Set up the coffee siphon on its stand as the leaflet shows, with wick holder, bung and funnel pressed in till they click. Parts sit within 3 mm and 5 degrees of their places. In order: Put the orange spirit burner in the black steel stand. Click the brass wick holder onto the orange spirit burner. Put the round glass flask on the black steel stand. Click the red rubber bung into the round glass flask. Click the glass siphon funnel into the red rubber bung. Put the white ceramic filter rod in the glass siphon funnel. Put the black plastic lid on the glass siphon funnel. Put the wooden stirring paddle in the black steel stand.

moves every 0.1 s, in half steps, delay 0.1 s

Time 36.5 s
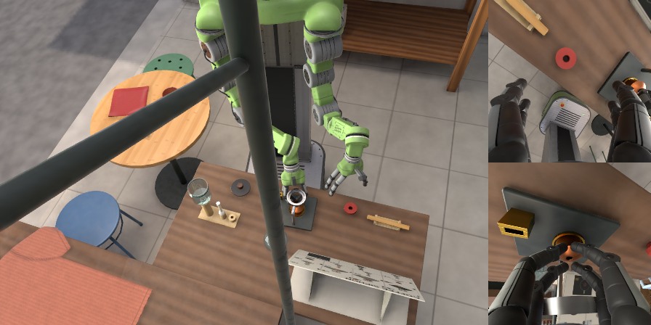C556 R508869441506588453600498508003t518490646i518509646m482509647r482491646e462832532 L558858450490598481407484468126t518574647i518426647m482426647r482574647e545835525

R498500501t501500501
R498492499
R498484499i500501501
hold
R498488501m500499499
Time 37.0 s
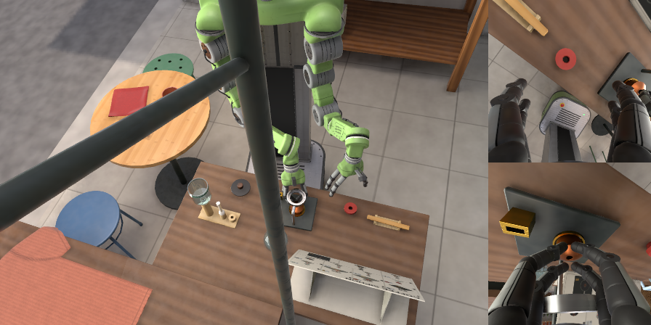C556 R508868441506589454600498509004t519490647i518510647m482510647r482491646e462832531 L558858449490598481407484468126t518574647i518426647m482426647r482574647e545835525

R498492501499500498500
hold
hold
Rm500498500r500500501
Rt500497500i500502500m500501501r500497501
Rt500492499i500508499m500507500r500491500
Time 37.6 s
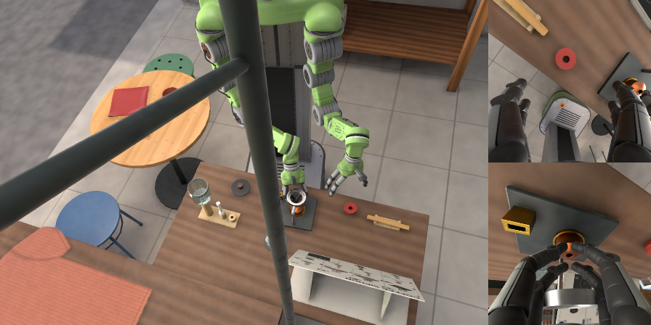C556 R508867441506588453600498509004t519490647i518510647m482510646r482490647e462832532 L558858449490598481407484468126t518574647i518426647m482426647r482574647e545835525

Rt500487500i500512500m500514500r500485500
Rm500514499r500486499
Rr500493500
Rm500502500r500499500
hold
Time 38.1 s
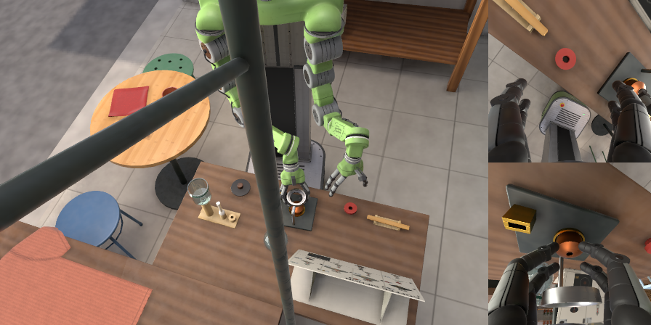C556 R507867441506588453600498509029t519477647i518522647m482525646r482475647e462832531 L558858449490598481407484468126t518574647i518426647m482426647r482574647e545835525

Rm500498501
Rr500501500
Rm500499500
hold
R499498504 L502496501
R498498515e500502500 L519484501497496497500e502486501
R495496530e497506505 L537470501494494493500e504478501
R492492541e495508512 L548462500491492490500e506476498
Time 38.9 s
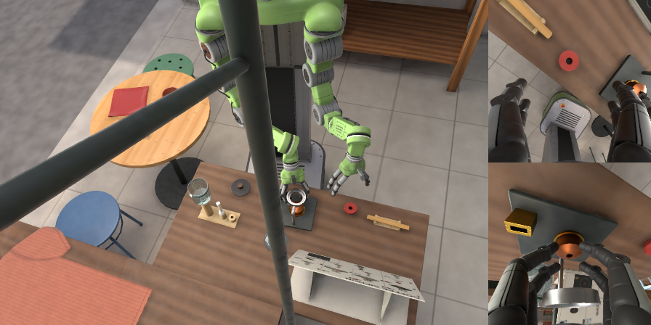C556 R507867443506589454600498509030t519477647i518522647m482523647r482477647e461832532 L561856449491598480407485467126t518574647i518426647m482426647r482574647e546834525

R490492550e493510514 L551460499491490490500e507476496
R491490554e492512517 L551462497493492489500e509474494
R489490559t500498500i500503500m500502500r500498500e494510518 L548464496493492489500e509476494
R480488565502500499500t500497500i500504500m500503500r500497500e491508519 L547464498494492491500e507478496
R466488567508502500500 L543466499494492491500e507480496
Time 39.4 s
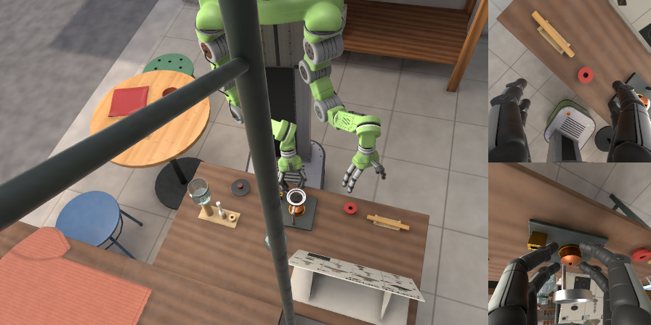C556 R505864457506589454600498509032t519476647i518524647m482524647r482476647e457837540 L575846448501596473409490461126t518574647i518426647m482426647r482574647e547827525

R441492559517504502500 L525480502
R417500547526506504500
R408504536532508504500
R407506531534510504500 L498498501
R405510531534512504500
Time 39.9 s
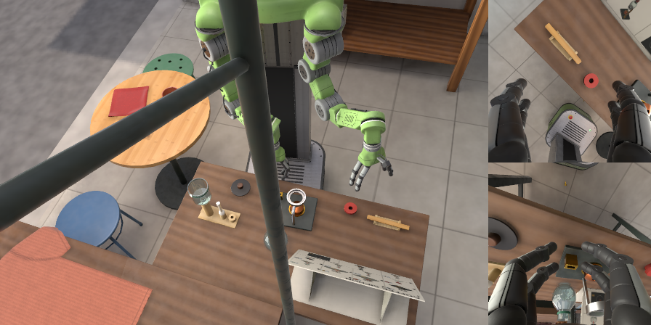C556 R487864470503596472600498503037t519474647i518526647m482526647r482474647e450837547 L580843447505596471409492458126t518574647i518426647m482426647r482574647e549824524

R401514534530512505500
R404512537521510503500
R410512536513506503500
R431508530
R454504522
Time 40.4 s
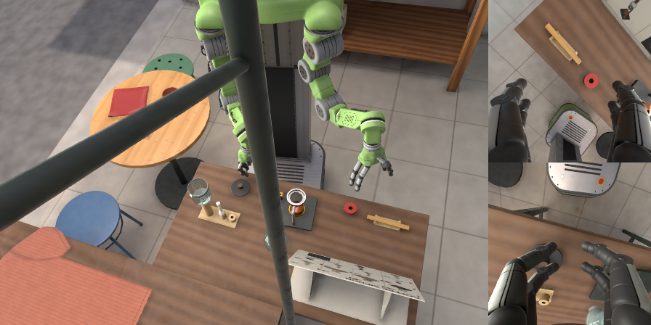C556 R463867480500600491600499495037t519474647i518526647m482526647r482474647e445835553 L580843447505596471409492458126t518574647i518426647m482426647r482574647e549824524

R476502512
hold
hold
hold
hold
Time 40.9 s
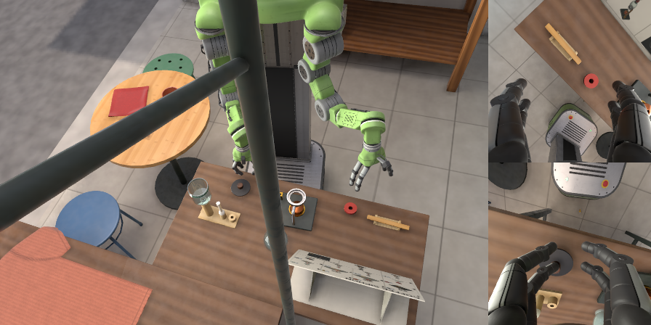C556 R458867482500600492600500495037t519474647i518526647m482526647r482474647e444835556 L580843447505596471409492458126t518574647i518426647m482426647r482574647e549824524

hold
hold
L498498501
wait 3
B498502500
B491510500
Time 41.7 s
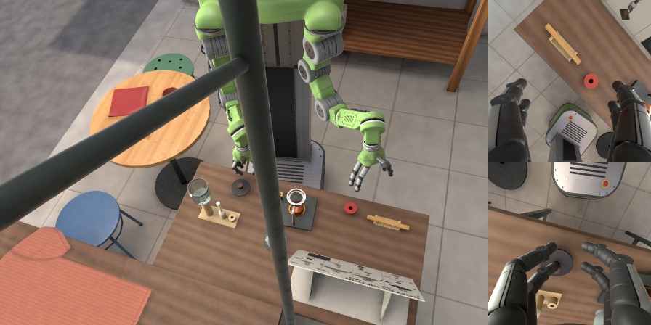C556 R458867482499600492600500495037t519474647i518526647m482526647r482474647e444835556 L580843447505596471409492458126t518574647i518426647m482426647r482574647e549824524

B481522500
L506498507498500501500 B472533499
B466540499
B462545500
B462545500
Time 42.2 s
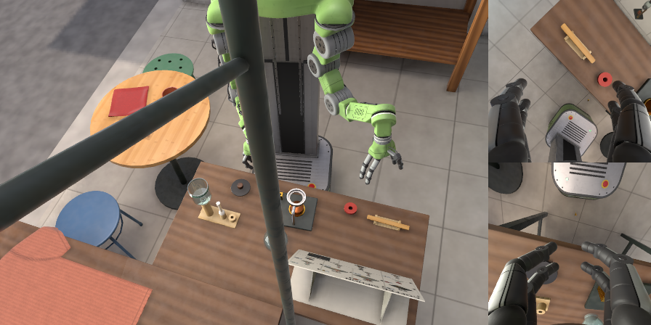C556 R472867491500600492600500495037t519474647i518526647m482526647r482474647e458835565 L594843456505595471409492459126t518574647i518426647m482426647r482574647e563824533

B464542500
B469536499
B476528499
B485517500
hold
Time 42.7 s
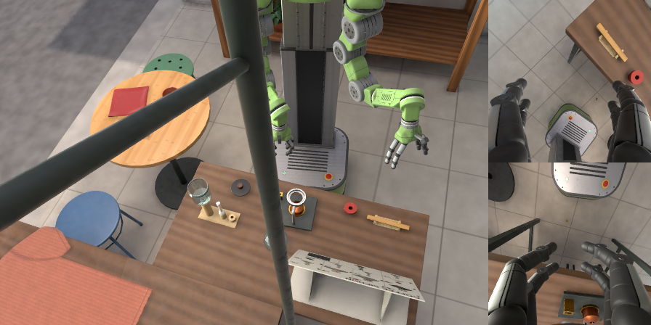C556 R497867505499600491600501495037t519474647i518526647m482526647r482474647e482835579 L618843470505595470409492459126t518574647i518426647m482426647r482574647e586824546

hold
hold
hold
hold
hold
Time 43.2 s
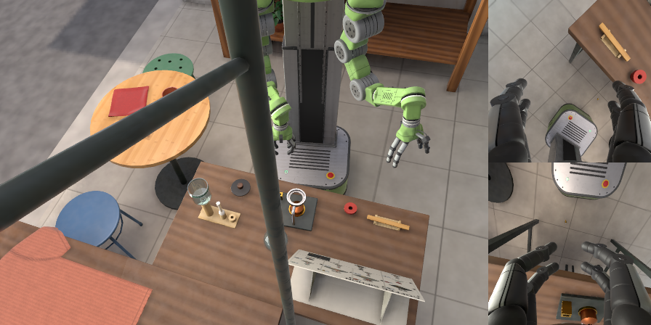C556 R497868505500600492600500495037t519474647i518526647m482526647r482474647e484835580 L618843470505595471409493459126t518574647i518426647m482426647r482574647e588824547

hold
hold
hold
hold
hold
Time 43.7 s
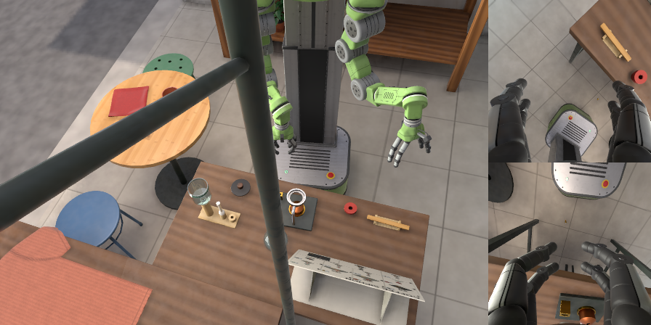C556 R498867505499600492600500495037t519474647i518526647m482526647r482474647e484835580 L619843470505595471409492459126t518574647i518426647m482426647r482574647e588824547

R501502502 L501502502
R501510502e500510500 L501510504e500510500
R499518502e500520500 L499516502e500520500
R499524502e500526500 L499522502e500526500
R499528502e500530500 L498528501e500530500
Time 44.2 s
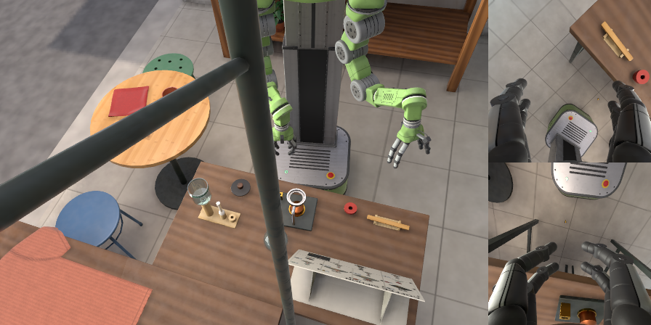C556 R498870505499600492600500495037t519474647i518526647m482526647r482474647e484837580 L619845470505595471409492459126t518574647i518426647m482426647r482574647e588827547

R501534502e500536500 L499536502e500536500
R501542502e500540500 L499540502e500542500
R501548502e501544502 L501546502e501544502
R499552502e499548502 L501550502e499548502
R499548502e500548500 L501548502e499548502
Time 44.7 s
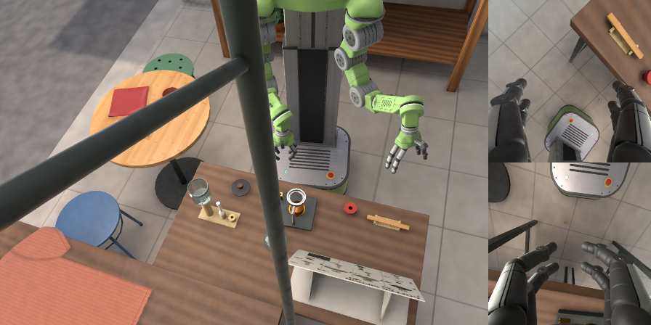C556 R498880505499600492600500495037t519474647i518526647m482526647r482474647e484847580 L619856470505595471409492459126t518574647i518426647m482426647r482574647e588837547

R498544501e500546500 L501542502e500546500
R500544500e500544500 L499544502e500544500
R501542502e500544500 L499542502e500544500
R499540502e500544500 L499542502e500544500
R499540502e500544500 L501540502e500544500
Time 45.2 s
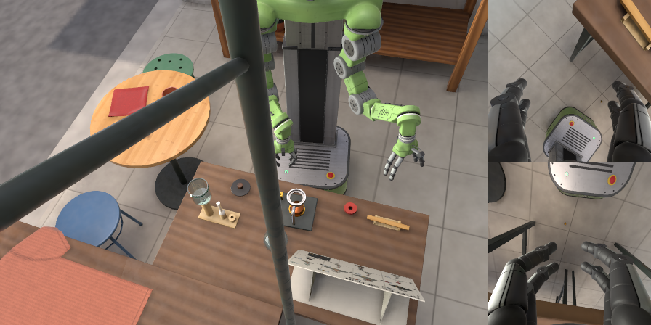C556 R498893505499600492600500495037t519474647i518526647m482526647r482474647e484860580 L619868470505595471409492459126t518574647i518426647m482426647r482574647e588849548

R501544502e500544500 L501542502e500544500
R501544502e500544500 L499542502e500544500
R500544500e500544500 L499544502e500544500
R498542501e500544500 L499542502e500544500
R499542502e500544500 L501542502e500544500
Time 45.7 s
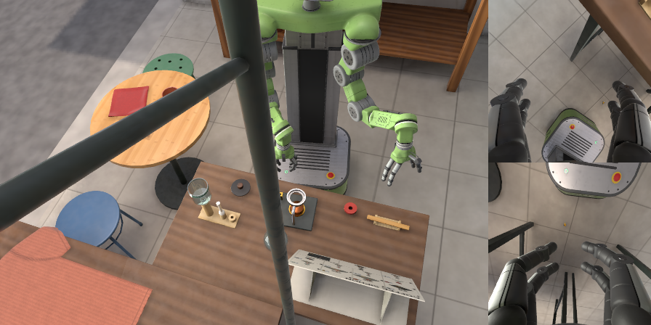C556 R498905505499600492600500495037t519474647i518526647m482526647r482474647e484872580 L619880470505595471409492459126t518574647i518426647m482426647r482574647e588861548

R501544502e500544500 L501544502e500544500
R501544502e500544500 L499542502e500544500
R499544502e500544500 L498542501e500544500
R499542502e500544500 L500542500e500544500
R500540500e500542500 L501540502e500542500
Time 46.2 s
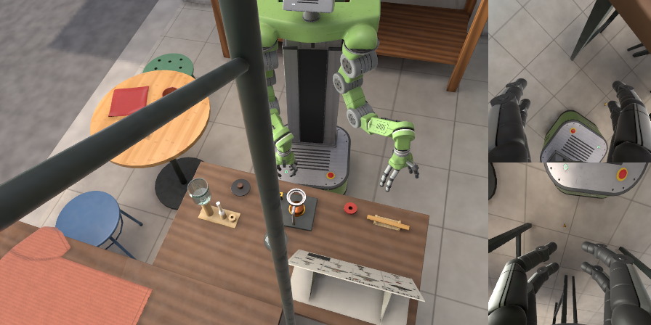C556 R498917506499600492600500495037t519474647i518526647m482526647r482474647e484883580 L619892470505595471409492459126t518574647i518426647m482426647r482574647e588873548

R500538500e499540498 L499538502e500540500
R501538502e500540500 L499538502e500540500
R499542502e501542502 L499542502e500542500
R499542502e500542500 L501540502e500542500
R501542502e500544500 L501542502e500542500
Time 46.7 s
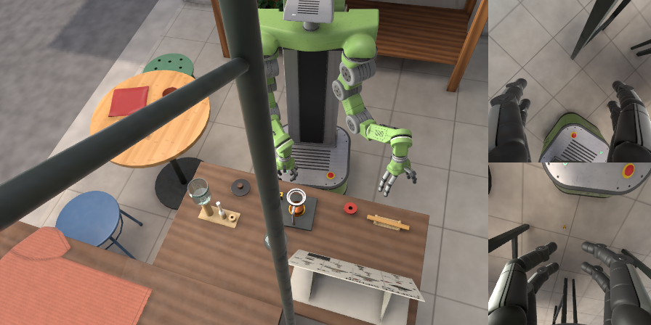C556 R498928505499600492600500495037t519474647i518526647m482526647r482474647e484895580 L619903470505595471409492459126t518574647i518426647m482426647r482574647e588884548

R500540500e499542498 L501540502e500542500
R500542500e500542500 L499540502e500542500
R499542502e500542500 L498540501e500542500
R499542502e500544500 L498542501e500544500
R501540502e500544500 L501540502e501544498
